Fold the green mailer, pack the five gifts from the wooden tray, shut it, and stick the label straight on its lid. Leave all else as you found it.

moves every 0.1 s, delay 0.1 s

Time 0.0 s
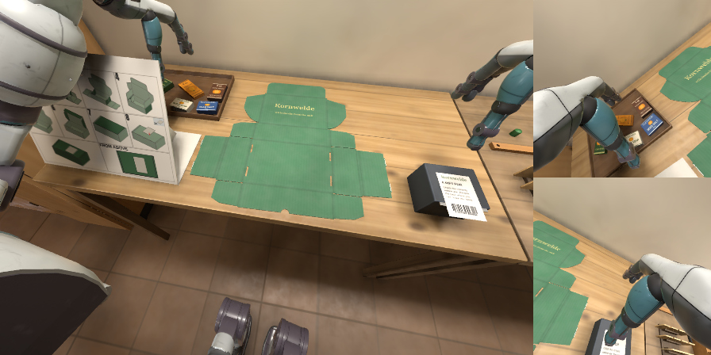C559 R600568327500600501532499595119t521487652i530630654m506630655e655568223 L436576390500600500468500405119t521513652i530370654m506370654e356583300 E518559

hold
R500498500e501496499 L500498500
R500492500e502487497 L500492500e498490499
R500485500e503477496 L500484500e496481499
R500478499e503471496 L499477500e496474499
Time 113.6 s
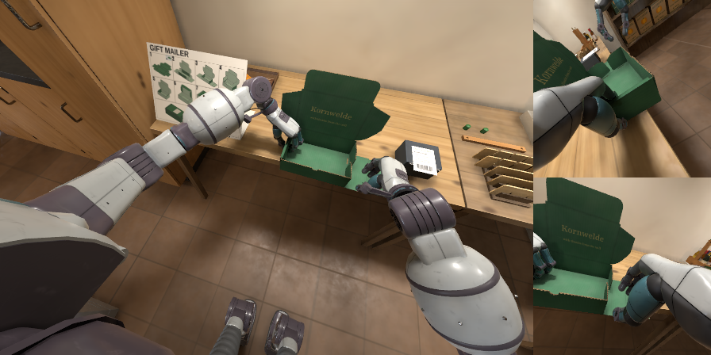C559 R582638327485590540559476577040t521528653i530588654m506588654e616629182 L519658382505600499406505534004t522445651i530421654m507421653e409613324 E518559

R522534481518515512500e464502431
R518541482518515512500e435517436
R517545482519516512500e417523443
R515550482518515512500e409524456
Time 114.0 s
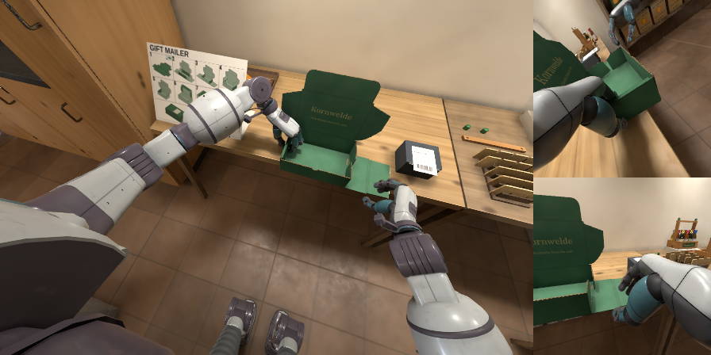C559 R589650321481577561575471559040t521528653i530588654m506588654e605631162 L519658382505600499406505534004t522445651i530421654m507421653e409613324 E518559

R510552487516514510500e405525473
R506552492513511508500
R501547497509508505500
R499536499505505503500
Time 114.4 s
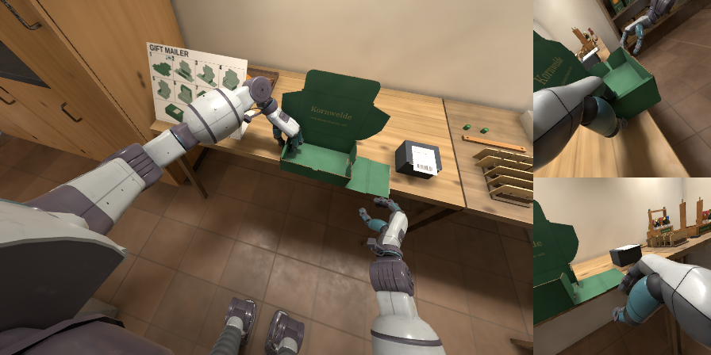C559 R593671317484559579588472539040t521528653i530588654m506588654e563641150 L519658382505600499406505534004t522445651i530421654m507421653e409612324 E518559

R499519500
R500507500501501501500
hold
hold
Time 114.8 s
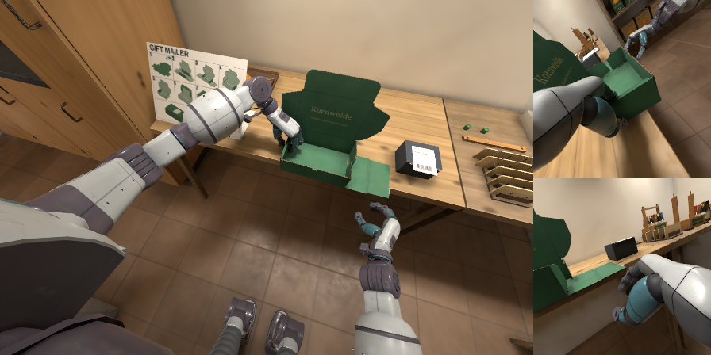C559 R593675317485557581589472536040t521528653i530588654m506588654e555643152 L519658382505600499406505534004t522445651i530421654m507421653e409612324 E518559

R499501510
R499502518500501500500
R499503523
R498503520
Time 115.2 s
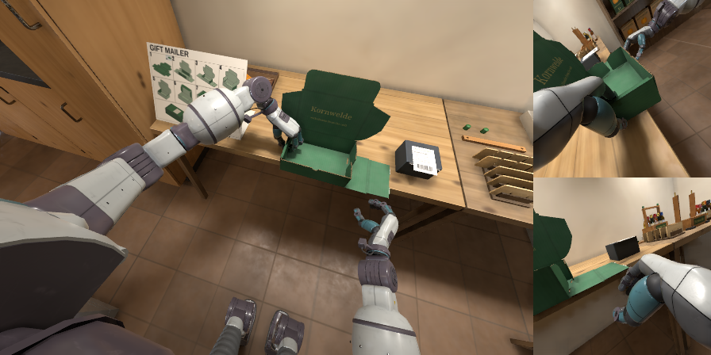C559 R593676322485556581589472535040t521528653i530588654m506588654e554646157 L519658382505600499406505534004t522445651i530421654m507421653e409612324 E518559

R500494513498500498500e513503510
R503487505497500496500e521498501
R505482501497499495500e524496497
R504482500497498494500e522496497
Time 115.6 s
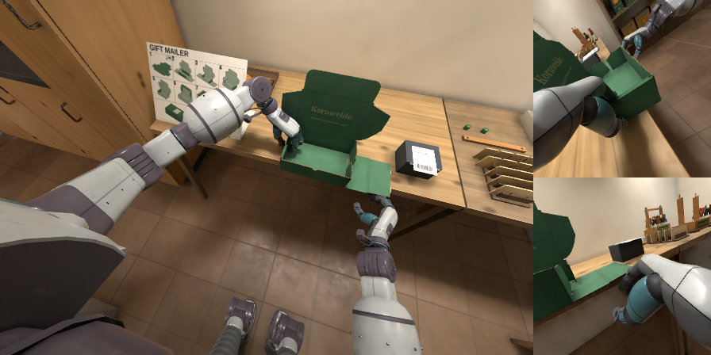C559 R594672325488559580588469536039t521528653i530588654m506588654e560646159 L519658382505600499406505534004t522445651i530421654m507421653e409612324 E518559

R503482501496497491500e523495497
R502480502496496489500e526494498
R500477502496495487500e530492499
R498477502495494485500e534491499
